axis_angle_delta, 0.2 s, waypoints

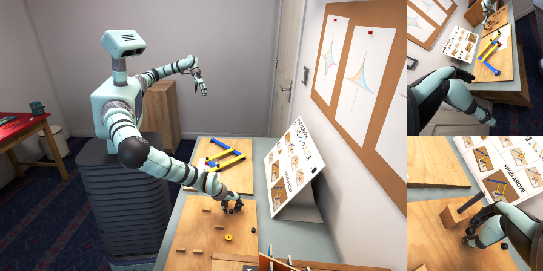R 480 -413 26, 0 0 -100, 98 21 0, 29, tips 12 18 105, 18 60 106, 3 60 105. L 420 369 273, 0 0 -100, -50 87 0, 81, tips 13 10 103, 18 -89 104, 3 -90 105. Base. Camera 348 -1105 734, 5 88 -46, 100 -8 -5

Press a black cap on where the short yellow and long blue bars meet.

right position: 0.0 0.0 0.0; gripper: 2.3; thumb: 0.0 0.5 0.0; index: 0.0 -0.4 0.0; middle: 0.0 -0.3 0.0
left position: 0.0 0.0 0.0; rotation: -0.90 -0.38 -0.19 0.1
base: 0.0 -0.1 0.0
